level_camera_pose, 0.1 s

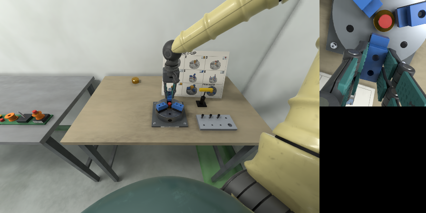R 55 409 534, 0 100 0, -100 0 0, 24. Base. Head -21 44. Camera 523, 0 69 72, 100 0 0
R514602383500600500400500500024 B500500500 E500500

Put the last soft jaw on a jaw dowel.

R514603383500600500400500500000 E501500
